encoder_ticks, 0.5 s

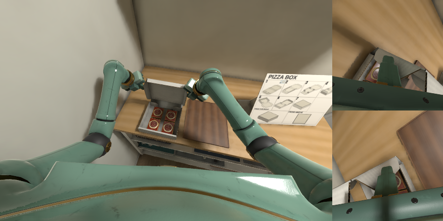R joints 34 18 -38 105 61 -110 108, 503 -99 1056, 45 19 -87, -39 -84 -38, 0. L joints 29 5 -7 95 60 -112 67, 549 162 1056, 44 -32 -84, 20 -88 44, 0. Torso joints 488. Base. Camera 97 4 1513, 55 3 -83, 5 -100 0
2438,2249,1618,3241,2745,796,3276,0,2378,2101,1967,3133,2727,773,2812,0,488,0,0,2048

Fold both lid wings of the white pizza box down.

2444,2231,1607,3230,2735,794,3285,0,2375,2092,1957,3139,2718,773,2823,0,488,0,0,2048
